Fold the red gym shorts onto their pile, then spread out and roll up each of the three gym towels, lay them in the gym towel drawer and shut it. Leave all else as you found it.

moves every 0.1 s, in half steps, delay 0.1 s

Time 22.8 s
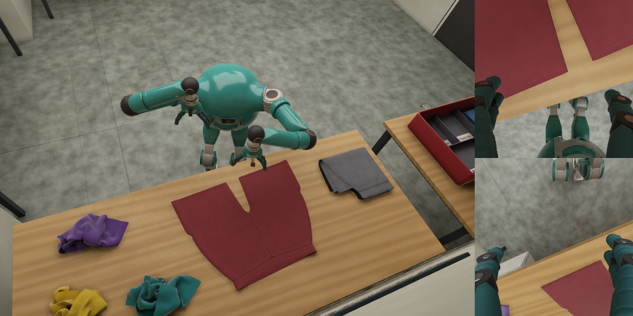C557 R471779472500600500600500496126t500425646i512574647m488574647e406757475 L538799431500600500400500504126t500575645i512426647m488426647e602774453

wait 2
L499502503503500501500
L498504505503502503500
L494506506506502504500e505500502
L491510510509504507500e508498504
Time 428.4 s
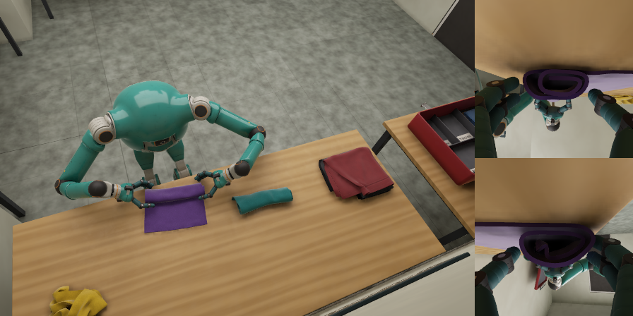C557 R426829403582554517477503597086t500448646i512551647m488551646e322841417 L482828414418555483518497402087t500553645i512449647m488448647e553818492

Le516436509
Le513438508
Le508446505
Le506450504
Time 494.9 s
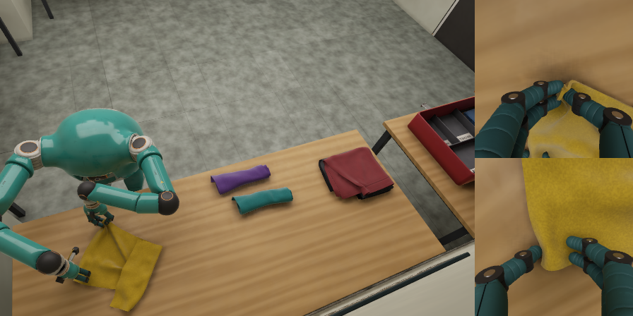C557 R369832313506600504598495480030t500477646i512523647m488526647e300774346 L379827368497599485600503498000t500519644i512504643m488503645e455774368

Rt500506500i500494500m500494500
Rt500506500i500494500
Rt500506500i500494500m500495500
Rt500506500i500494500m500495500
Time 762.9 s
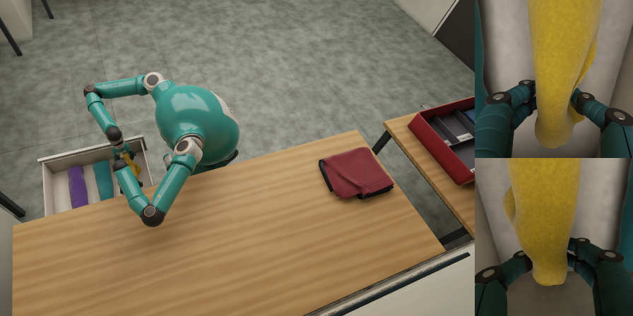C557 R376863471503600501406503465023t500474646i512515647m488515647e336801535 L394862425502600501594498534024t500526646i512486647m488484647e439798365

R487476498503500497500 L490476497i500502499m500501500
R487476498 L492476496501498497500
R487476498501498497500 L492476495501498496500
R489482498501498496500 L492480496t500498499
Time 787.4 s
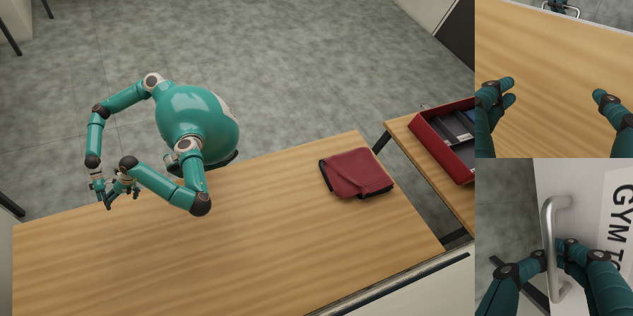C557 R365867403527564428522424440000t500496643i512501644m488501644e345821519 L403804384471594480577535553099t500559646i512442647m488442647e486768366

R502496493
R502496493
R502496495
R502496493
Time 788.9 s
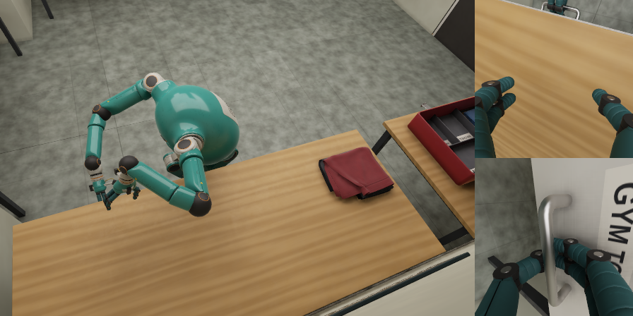C557 R365867401527564428522423440000t500496643i512501644m488501644e346821518 L403804384471594480577535553099t500559646i512442647m488442647e486768366

R499492504t500508495i500498498m500498498
R498492505t500491500i500513502m500513502
R498492507t500479502i500518502m500522503
R496496508t500478502i500519502m500522503
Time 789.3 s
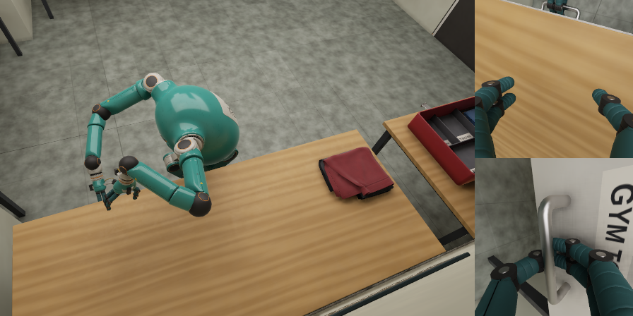C557 R365867402527564428522423440000t500492643i512505644m488505644e345821518 L403804384471594480577535553099t500559646i512442647m488442647e486768366

R498500507t500482501i500521502m500520502
R501502502t500493500i500518501m500517501
Rt500499500i500516501m500515501
Ri500515501m500514501
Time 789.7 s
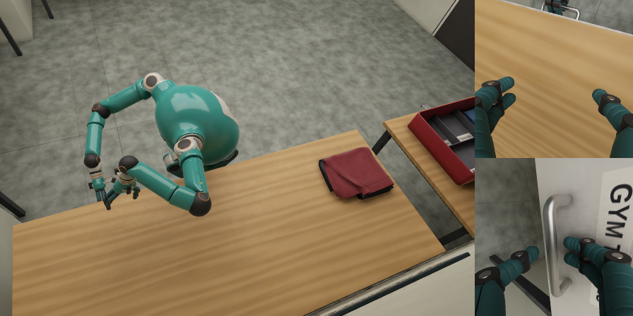C557 R364866404526564428523424440031t500472645i512521645m488521645e344820520 L403804384471594480577535553099t500559646i512442647m488442647e486768366

Ri500514502m500513502
R504496494
R503488503i500513503m500512503
R500480511
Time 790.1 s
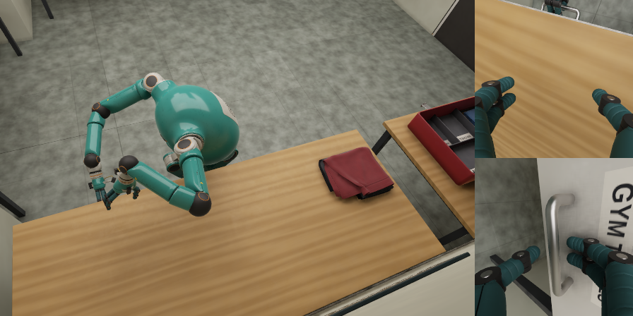C557 R364866404527564428523424440034t500474645i512524645m488525645e344820521 L403804384471594480577535553099t500559646i512442647m488442647e486768366

R496480518
R493480522
R492482524i500499500m500498500
R492482524i500492499m500492499
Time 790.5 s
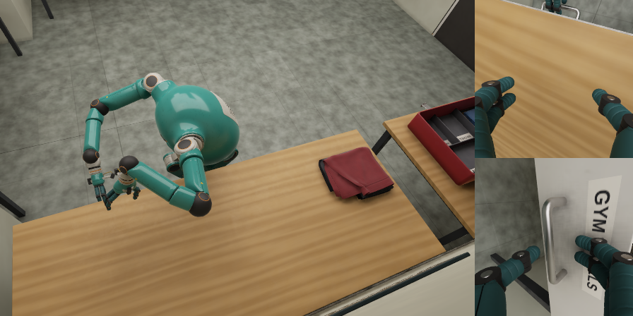C557 R363861408527564428523423440044t500474645i512536648m488535648e342818524 L403804384471594480577535553099t500559646i512442647m488442647e486768366

R497490514i500490499m500491499
Rm500493499
hold
hold
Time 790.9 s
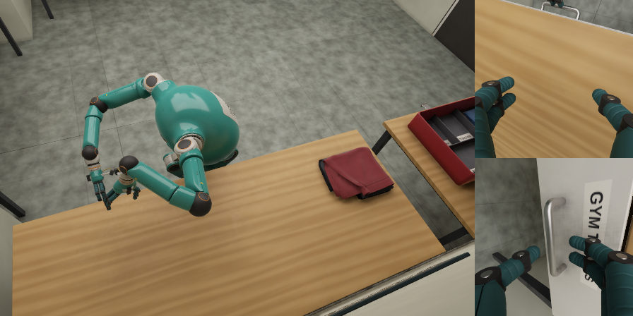C557 R362859411527565428523424440036t500474645i512527647m488526647e341817527 L403804384471594480577535553099t500559646i512442647m488442647e486768366

R495488517t500495500i500504500m500504500
R490474531t500487500i500512500m500513500
R486470537t500479500i500520500m500521500
R486470537t500475500i500526500m500526500
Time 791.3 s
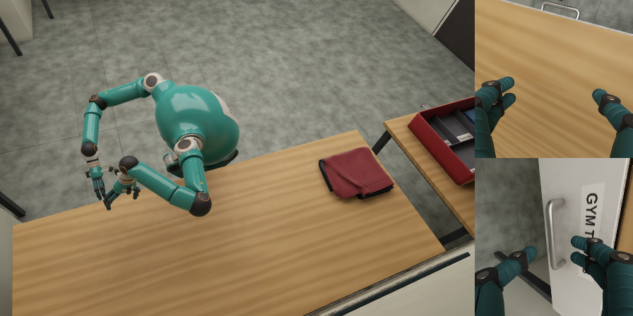C557 R361856415526565428523424440049t500466646i512532647m488532647e340815531 L403804384471594480577535553099t500559646i512442647m488442647e486768366

R486470539t500474500i500528500m500528500e488478538
R486470539t500472500i500524500m500523500e489476540
R486470537i500518500m500518500
R487474534i500513499m500513499
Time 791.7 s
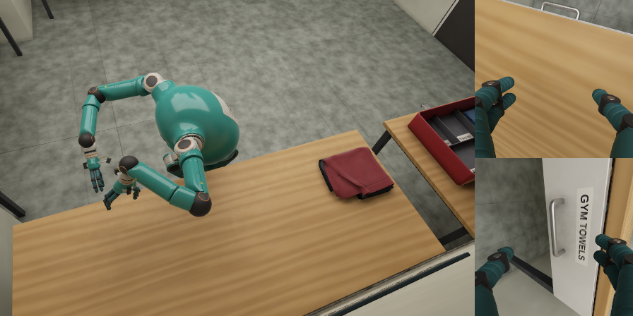C557 R358849423526565428523424440112t500434646i512563648m488563648e337811539 L403804384471594480577535553099t500559646i512442647m488442647e486768366

R493484522t500494499i500508499m500508499
hold
R500500500t500498500
hold
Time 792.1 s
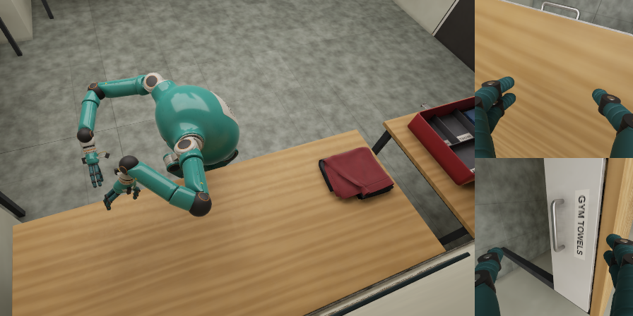C557 R357846427527565428523424440126t500425645i512574647m488573647e337809544 L403804384471594480577535553099t500559646i512442647m488442647e486768366

hold
hold
hold
hold
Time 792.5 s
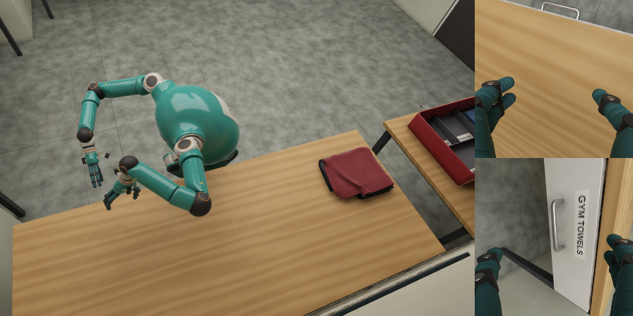C557 R356846427527565428523424439126t500425646i512574646m488574647e337809544 L403804384471594480577535553099t500559646i512442647m488442647e486768366

hold
hold
hold
hold
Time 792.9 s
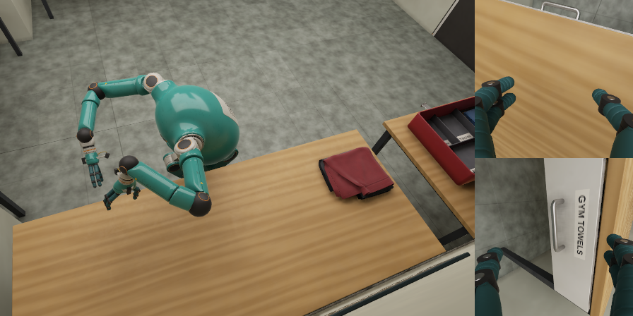C557 R356846427527565428523424439126t500425646i512574646m488574647e337809544 L403804384471594480577535553099t500559646i512442647m488442647e486768366

done
